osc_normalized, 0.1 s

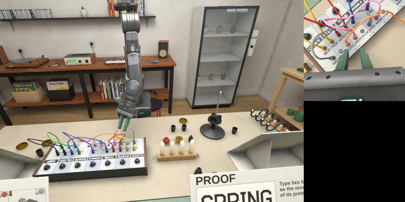R 497 -40 134, 43 -33 -84, -62 -79 0, 26. Base. Camera 1167 92 668, -87 4 -49, 5 100 -2

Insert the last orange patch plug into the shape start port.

[-0.019, -0.089, -0.019, 0.051, 0.071, 0.009, 0.52, 0.000, 0.000, 0.000]
